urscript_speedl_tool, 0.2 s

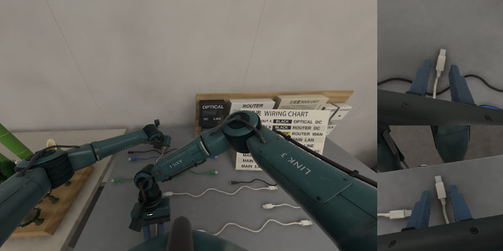R -106 529 103, 8 85 -52, -99 1 -15, 30. L -140 520 513, 8 85 52, 99 0 -16, 30. Base. Camera 1333, 0 60 80, 100 0 0

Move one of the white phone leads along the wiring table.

speedl(in_tool([-0.001, -0.002, 0.040, 0.00, 0.00, 0.00]), a=5) # right
rq_move(185) # right
speedl(in_tool([-0.004, 0.001, 0.064, 0.00, 0.00, 0.00]), a=5) # left
rq_move(186) # left
set_base([0.000, 0.000, 0.00])
